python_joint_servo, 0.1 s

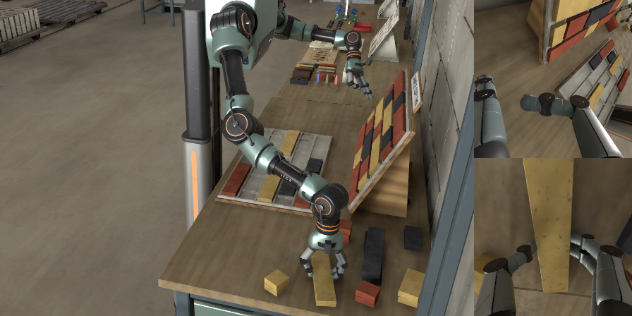R joints 18 40 51 39 -77 -38, 441 -589 877, 0 0 -100, 97 24 0, 44, tips 0 -30 145, 12 31 146, -12 31 146. L joints -8 58 99 97 -73 55, 434 345 1047, 17 -64 -75, -62 -66 42, 54, tips 0 -28 107, 12 -94 136, -12 -103 128. Torso joints 879. Base. Camera 507 -1642 1791, -25 84 -48, 96 28 0
right.servo_j([0.306, 0.705, 0.894, 0.684, -1.346, -0.668])
right.gripper.move(0.044)
right.move_thumb(0.000, -0.030, 0.145)
right.move_index(0.012, 0.031, 0.146)
right.move_middle(-0.012, 0.031, 0.146)
left.servo_j([-0.137, 1.015, 1.726, 1.691, -1.272, 0.955])
left.gripper.move(0.054)
left.move_thumb(0.000, -0.028, 0.107)
left.move_index(0.012, -0.094, 0.136)
left.move_middle(-0.012, -0.103, 0.128)
torso.move(0.879)
base.move(0.000, 0.000, 0.000)

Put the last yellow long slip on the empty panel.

right.servo_j([0.269, 0.745, 0.999, 0.720, -1.407, -0.619])
right.gripper.move(0.029)
right.move_thumb(0.000, -0.002, 0.135)
right.move_index(0.012, 0.008, 0.140)
right.move_middle(-0.012, 0.007, 0.140)
left.servo_j([-0.141, 1.019, 1.727, 1.696, -1.268, 0.952])
